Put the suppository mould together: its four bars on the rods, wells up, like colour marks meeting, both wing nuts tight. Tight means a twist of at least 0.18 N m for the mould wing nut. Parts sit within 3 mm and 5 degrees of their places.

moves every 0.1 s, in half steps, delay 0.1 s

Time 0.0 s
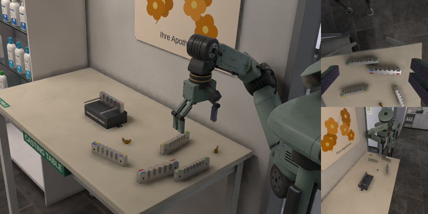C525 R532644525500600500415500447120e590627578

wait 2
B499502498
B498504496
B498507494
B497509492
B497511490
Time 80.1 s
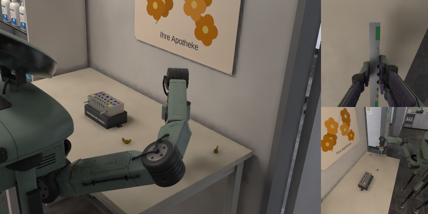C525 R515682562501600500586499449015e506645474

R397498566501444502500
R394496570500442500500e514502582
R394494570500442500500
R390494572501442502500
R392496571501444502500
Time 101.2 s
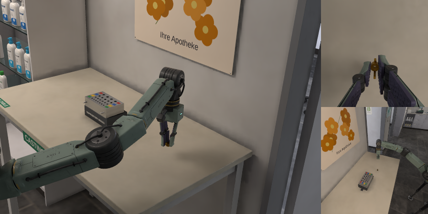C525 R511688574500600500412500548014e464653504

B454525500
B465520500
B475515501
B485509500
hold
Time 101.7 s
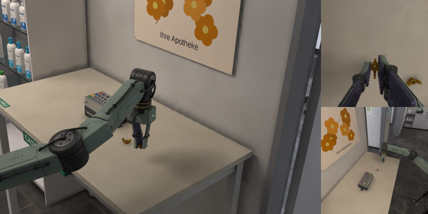C525 R488688569500600500412500547014e440653499

hold
hold
hold
hold
hold
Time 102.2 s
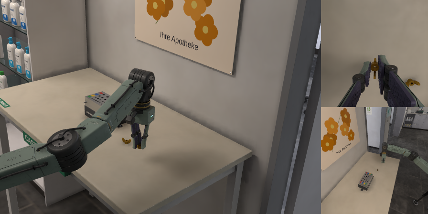C525 R488688569500600500412500547014e439653499

R490500507504488494500
R481500516506472486500
R470498526508456476500
R463498534512444470500
R456498537512436465500e505506437
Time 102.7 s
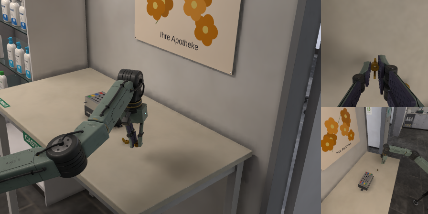C525 R485688572509600504405508532014e439654493

R456500537511434463500e503504443
R452498539509434460500e502504454
R450498540506434457500e501506462
R452498539502436454500e499500467
R454498538499440452500
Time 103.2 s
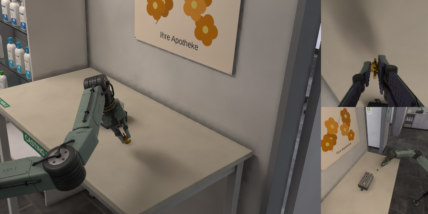C525 R472687583537589527415544473014e440655480

R454498538494444447500
R452496539493446445500
R452496539490448443500
R452498539486450440500e492474506
R452498539483456439500e490464516
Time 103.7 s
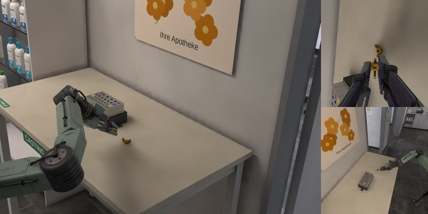C525 R460687593558567546467571437014e440653476

R452496539483460437500e497486526
R451496537479464435500e502502537
R450498538478468433500e503510547
R448496539477472431500e500502558
R451496537475478432500e498504563
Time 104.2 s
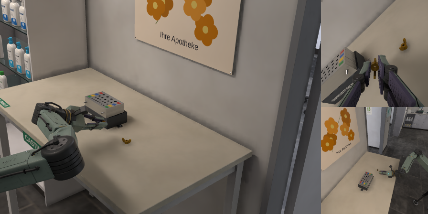C525 R447686603572538558531557424013e439650484

R451496537474482428500e496504569
R451496537474484428500e493512572
R459498535478486437500e488504566
R475502535482490449500e485496556
R499510534489494468500e490498538
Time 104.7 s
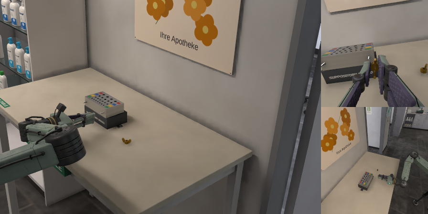C525 R436685612576509564563514423013e437651502

R519516533495498485500e496506524
R527512527
R523506520
hold
R504500503
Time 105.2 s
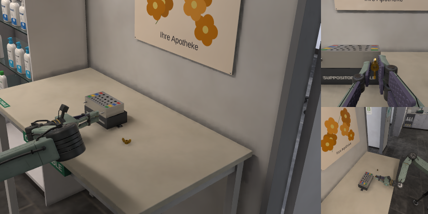C525 R439688619576500565565500424014e436652508

hold
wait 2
R504500503
R508500507
R509500509
R508500507
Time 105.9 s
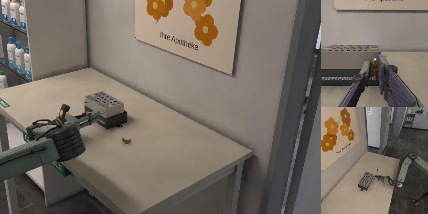C525 R440688620576500566566500424014e436652508

R507500505500498500500
R507500505
R510500506
R509500509
R509500509
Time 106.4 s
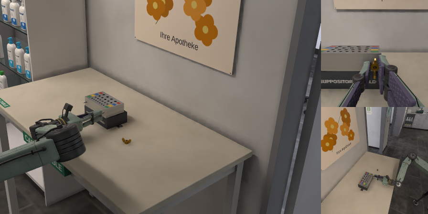C525 R442688622575500566566500425014e436652508

R509502509
R511502508
hold
hold
R504502505535500530500
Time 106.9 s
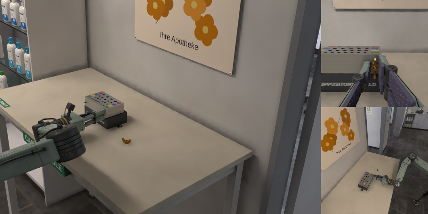C525 R444688624575500566566500425013e436653509

R504502505563500556532e522582485
R506502504554500547500
hold
R500498500504500505500
hold
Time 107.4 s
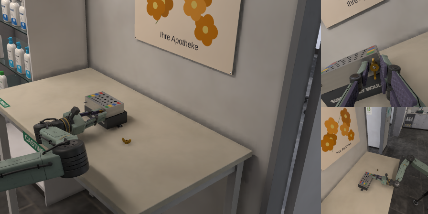C525 R445688624575500566560540431025e439665506

hold
hold
hold
R503496496497500499500
R512482479487500497500
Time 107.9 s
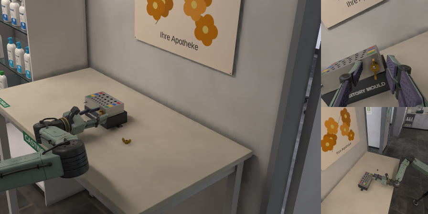C525 R445688624575500566560541431046e439665506

R521470461474498497500
R529476455467498496500
R531498463466498494500
R524524477470498488500
R513542489474496484500
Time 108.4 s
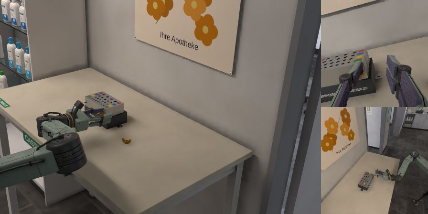C525 R450685616575513565563521425046e439653496

R497546504478496482500
R486542513479496484500
R476522528486498489500e490492543
R470500535e489494546
R473476531e495504527
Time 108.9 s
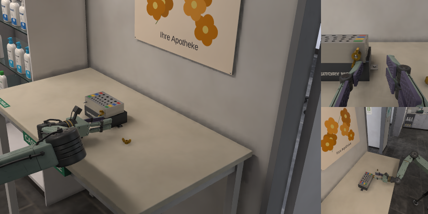C525 R449693618575513565566500425045e437651500

R481456520e502512508
R497446504
R509448491
R521466479
R529488468
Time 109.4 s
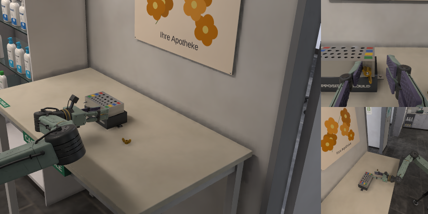C525 R447682620574514565566500425046e437650502

R529514468
R520532477
R508552489
R497558504
R482548518
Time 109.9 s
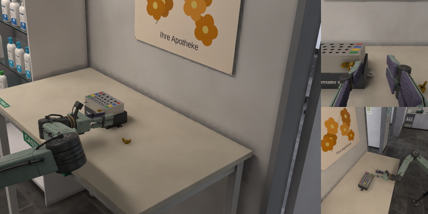C525 R451688615575513565566500425046e439652495

R470522530
R468494531
R476476528
R487454515
R498444501e491462491
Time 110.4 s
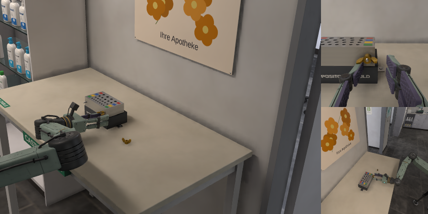C525 R446690621575514565566500425045e438656503

R511448486
R521470474
R529496468
R527514469
R520538477
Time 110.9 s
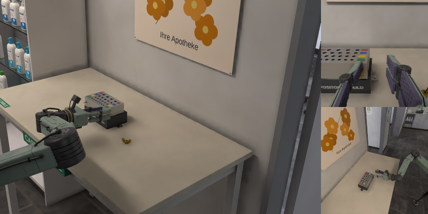C525 R449682617574514565566500425046e438650497

R506556490
R493554508
R481542520
R473516531
R469496533
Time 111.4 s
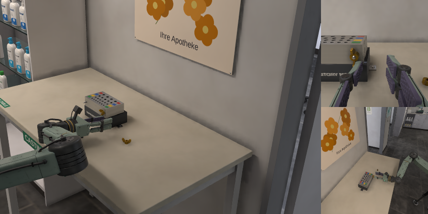C525 R449692617575513565566500425045e439656497

R473472527
R483452515
R500442500e494462487
R514452487
R527478473
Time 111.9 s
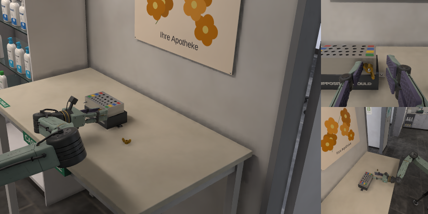C525 R446683621575514565566500425046e437653502

R532500469
R528520471
R520540481
R506554495
R495554509
